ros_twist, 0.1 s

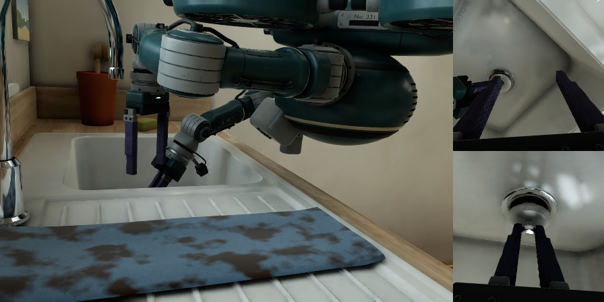R 389 173 43, 33 44 -84, -80 60 0, 19. L 304 274 193, 0 0 -100, 0 100 0, 80. Camera -131 847 395, 41 -88 -23, -90 -44 7

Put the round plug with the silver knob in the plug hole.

right_twist: {linear: {x: 0.005, y: -0.001, z: -0.056}, angular: {x: 0.00, y: 0.00, z: 0.00}}
right_gripper: {position: 0.000}
left_twist: {linear: {x: 0.000, y: 0.000, z: 0.000}, angular: {x: 0.00, y: 0.00, z: 0.00}}
left_gripper: {position: 0.080}
